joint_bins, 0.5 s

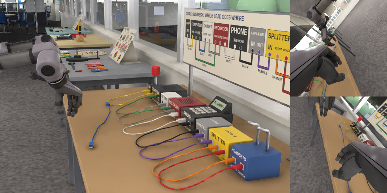R joints 12 -2 88 27 -81 -58, 491 -179 886, -3 -5 -100, 52 85 -5, 29, tips 15 25 124, 22 69 125, 5 69 125, -11 40 66, -27 38 59. L joints -2 -4 102 44 -80 -83, 423 106 894, 23 -18 -96, -18 96 -22, 29, tips 15 -25 125, 22 -69 125, 5 -69 125, -11 -40 66, -27 -38 60. Torso joints 603. Base. Camera 689 -1460 1291, 7 96 -26, 100 -7 0

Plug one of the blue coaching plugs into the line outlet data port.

135 126 113 86 154 189 77 128 128 128 128 128 128 128 128 128 128 128 128 128 128 128 128 128 128 128 128 128 77 128 128 128 128 128 128 128 128 128 128 128 128 128 128 128 128 128 128 128
